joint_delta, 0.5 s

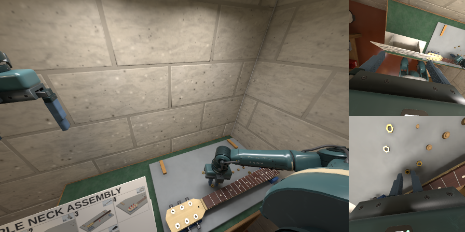R joints 31 71 -65 112 -119 67 -112, 335 -336 50, 1 2 -100, -42 -91 -2, 22. L joints 122 42 -92 99 117 -106 60, 414 184 488, 0 0 -100, 0 -100 0, 110. Torso joints 484. Base. Head -22 32. Camera 112 -34 650, 79 -32 -53, -37 -93 0

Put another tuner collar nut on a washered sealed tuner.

R496494498492493495508503 B500500500
